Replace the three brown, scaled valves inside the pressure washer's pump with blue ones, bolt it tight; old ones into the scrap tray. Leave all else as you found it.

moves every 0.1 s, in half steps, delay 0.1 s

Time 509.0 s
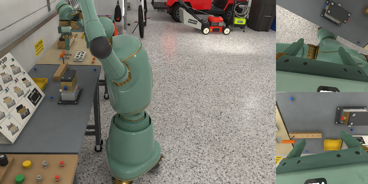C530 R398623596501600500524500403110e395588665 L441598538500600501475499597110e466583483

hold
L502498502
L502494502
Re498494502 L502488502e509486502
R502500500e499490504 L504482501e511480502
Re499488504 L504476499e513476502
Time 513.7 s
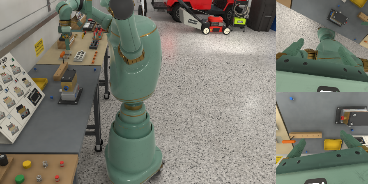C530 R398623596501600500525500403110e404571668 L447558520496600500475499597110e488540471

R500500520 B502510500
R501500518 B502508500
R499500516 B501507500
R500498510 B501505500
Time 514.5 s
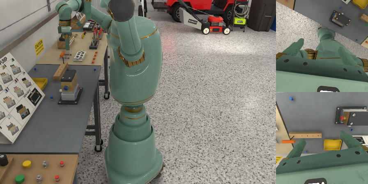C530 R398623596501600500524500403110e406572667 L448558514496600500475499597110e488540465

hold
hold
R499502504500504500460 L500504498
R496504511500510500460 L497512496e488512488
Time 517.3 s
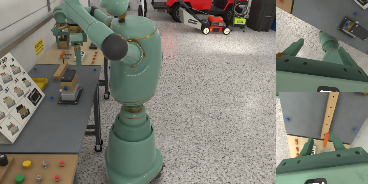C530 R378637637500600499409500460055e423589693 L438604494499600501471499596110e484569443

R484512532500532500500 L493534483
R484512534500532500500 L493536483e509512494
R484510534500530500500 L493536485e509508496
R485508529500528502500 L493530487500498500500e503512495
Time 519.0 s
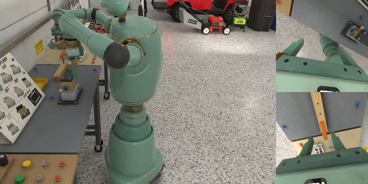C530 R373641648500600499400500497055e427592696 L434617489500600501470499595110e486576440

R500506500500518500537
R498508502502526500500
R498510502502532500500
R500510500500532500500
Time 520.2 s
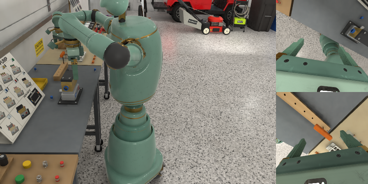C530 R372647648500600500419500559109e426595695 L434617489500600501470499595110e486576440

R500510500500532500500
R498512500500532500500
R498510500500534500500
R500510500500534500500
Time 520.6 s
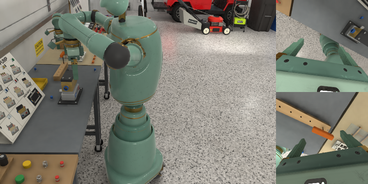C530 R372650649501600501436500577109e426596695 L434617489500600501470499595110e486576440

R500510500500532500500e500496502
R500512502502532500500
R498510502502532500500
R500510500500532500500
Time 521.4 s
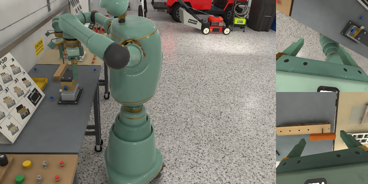C530 R371655649501600501483499599109e425597695 L434617489500600501470499595110e486576440

R500524502500518500500
R500530502
R500526500
R502516500
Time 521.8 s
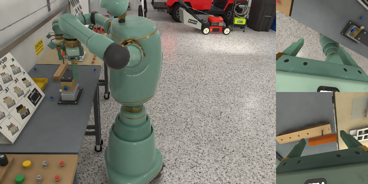C530 R371660649501600501497499600109e425598695 L434617489500600501470499595110e486576440

R502508500
R502502502
hold
hold
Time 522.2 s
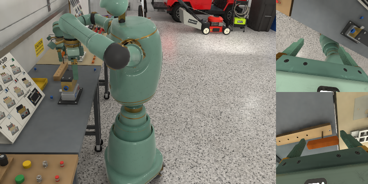C530 R371663649501600501497499600109e425599695 L434617489500600501470499595110e486576440

R500498500500500500460
R500500502500500500460
R500500502500500500460
R500500502500500500490
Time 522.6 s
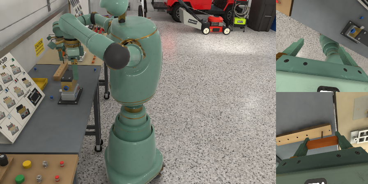C530 R371663649501600501497499600079e425599695 L434617489500600501470499595110e486576440

R500500502500500500490
R500500500502500500490
hold
hold
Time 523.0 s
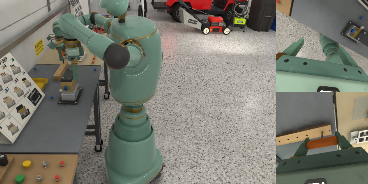C530 R371663649502600501497499600079e425599695 L434617489500600501470499595110e486576440

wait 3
R500490502
R500476502
R500452502
R500434500
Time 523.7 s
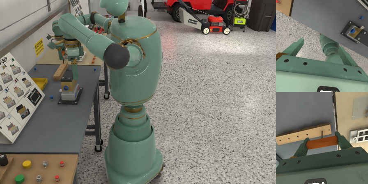C530 R371660649502600501497499600079e425599695 L434617489500600501470499595110e486576440

R502430491500500500500
R506432480
R514438465500500500500
R518442456
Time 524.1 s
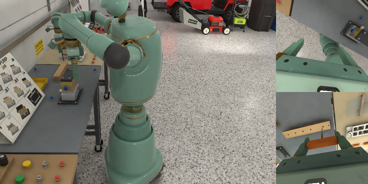C530 R372646647501600501497499600079e425595695 L434617489500600501470499595110e486576440

R520442455500500502500
R518440456498500502500
R518442456e484470483
R518446456e484468481
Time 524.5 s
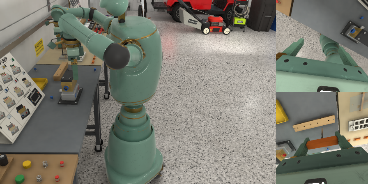C530 R375633638500600501497499600079e421590692 L434617489500600501470499595110e486576440

R519452452
R523460447498500500500
R523474441498500502500
R529488436
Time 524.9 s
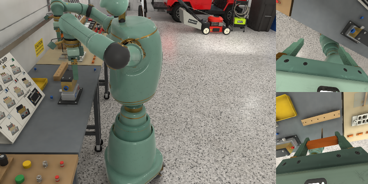C530 R379622627499600500497500600079e417584687 L434617489500600501470499595110e486576440

R530496433
R530498431
R529500429
R527500430
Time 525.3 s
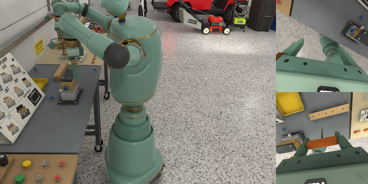C530 R386621612498600500497500600079e410582678 L434617489500600501470499595110e486576440

R527500430
R529500429
R530500431
R528498432
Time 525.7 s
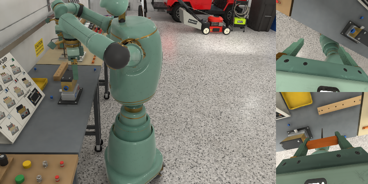C530 R392621596499600500497500600079e402581666 L434617489500600501470499595110e486576440

R530498431
R530496431
R527496430
R527498430
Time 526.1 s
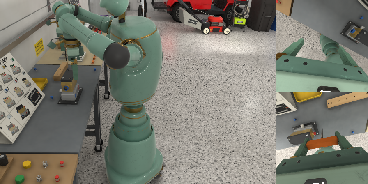C530 R398621581499600500497500600079e397580652 L434617489500600501470499595110e486576440

R523502430
R518506435
R513506453
R509504472
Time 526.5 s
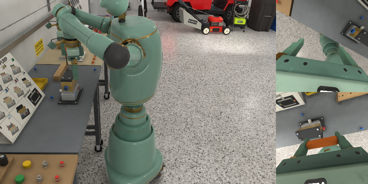C530 R403621566499600500497500600079e394579636 L434617489500600501470499595110e486576440

R504502489
R502500498
hold
hold
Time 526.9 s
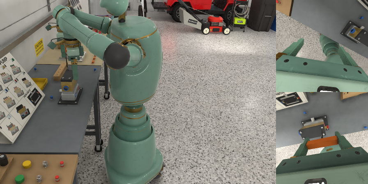C530 R404622562499600500497500600079e394579633 L434617489500600501470499595110e486576440

R500502500
R500506500
R502510500500498500500
R502508498
R500504498
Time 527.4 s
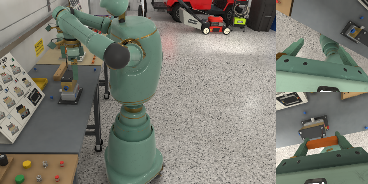C530 R404624562499600500496500600079e393580633 L434617489500600501470499595110e486576440

hold
hold
hold
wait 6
R502496502
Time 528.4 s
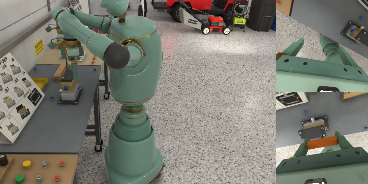C530 R404624561499600500496500600079e393581632 L434617489500600501470499595110e486576440

hold
R500496500
R500498500
hold
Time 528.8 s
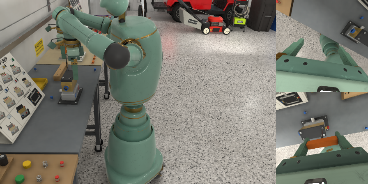C530 R404624561499600500496500600079e393580632 L434617489500600501470499595110e486576440

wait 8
R502500500
R502502500
R500502500
R500502500
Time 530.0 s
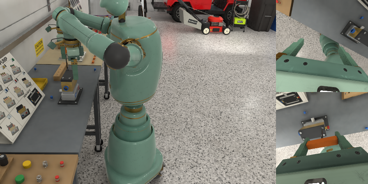C530 R404624561499600500496500600079e393581632 L434617489500600501470499595110e486576440

R500502502
R502502502
R502502500
R500502500
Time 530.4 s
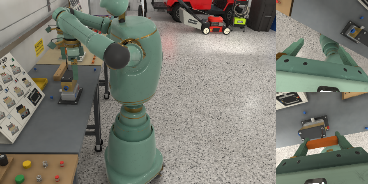C530 R404625561499600500496500600079e393581632 L434617489500600501470499595110e486576440

R500502500
R500502502
R502502502
R502502500
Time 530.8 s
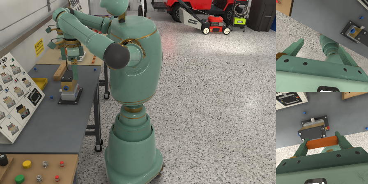C530 R404626562499600500496500600079e393581632 L434617489500600501470499595110e486576440

R502502500
R500502500500500498500
hold
R502500500500500500500
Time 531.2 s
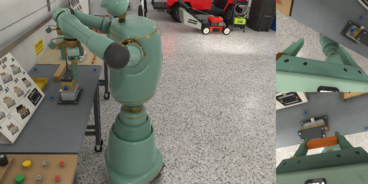C530 R404626562499600500496500600079e393581632 L434617489500600501470499595110e486576440

R502500500500500502500
hold
hold
hold
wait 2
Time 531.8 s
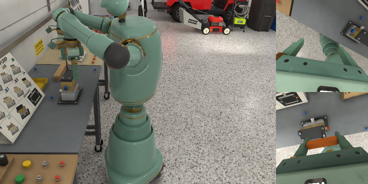C530 R404626561498600500496500600079e393581632 L434617489500600501470499595110e486576440

R500502500
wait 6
R500504500
hold
R500502500
hold
R502502502
hold
hold
hold
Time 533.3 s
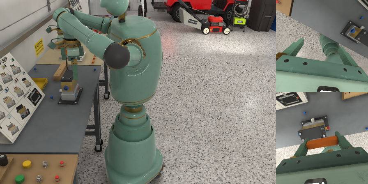C530 R404626561498600500496500600079e393581632 L434617489500600501470499595110e486576440

hold
R500504500
hold
R500502500
hold
R500502502
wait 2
R500504502
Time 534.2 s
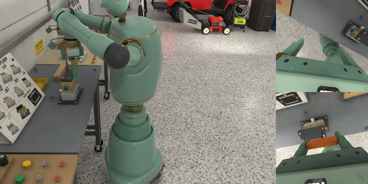C530 R404626562498600500496500600079e393581632 L434617489500600501470499595110e486576440

hold
R500502500
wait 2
R502504500
hold
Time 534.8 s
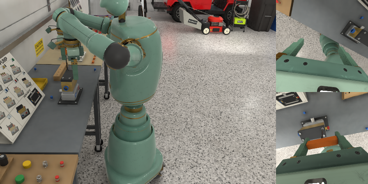C530 R404626561498600500496500600079e393581632 L434617489500600501470499595110e486576440

R500502500
hold
hold
hold
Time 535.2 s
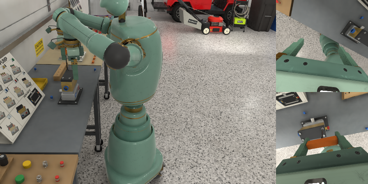C530 R404626561498600500496500600079e393581632 L434617489500600501470499595110e486576440

hold
hold
R500504500
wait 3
R500498500
R498496500500500498500
R498494500499500496500
R498494502499500496500
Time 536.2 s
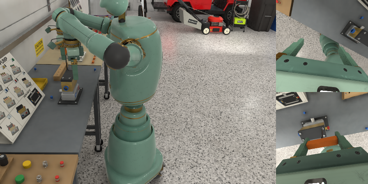C530 R403625561499600500496500600079e393581632 L434617489500600501470499595110e486576440

R500496502
R500498498502500498500
R500498498
R500498500500500500500
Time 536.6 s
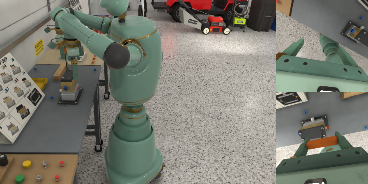C530 R403625561502600501496500600079e393581632 L434617489500600501470499595110e486576440

hold
hold
hold
hold
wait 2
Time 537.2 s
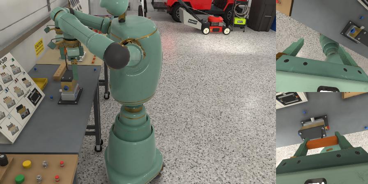C530 R403625561501600500496500600079e393581632 L434617489500600501470499595110e486576440

hold
hold
R502500502
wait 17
R500500500
R500502500
R500504500
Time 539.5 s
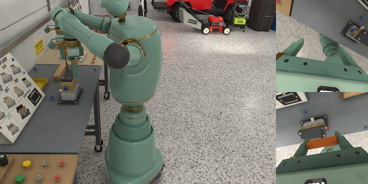C530 R403625561501600500496500600079e393581632 L434617489500600501470499595110e486576440

R502504500
R502504500
hold
R500504500
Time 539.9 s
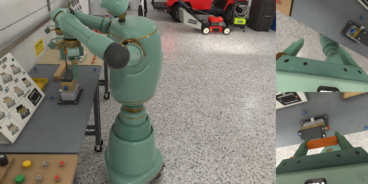C530 R403626561501600500496500600079e393582632 L434617489500600501470499595110e486576440

hold
R500500500
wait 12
R500502502
R500502500500496500500
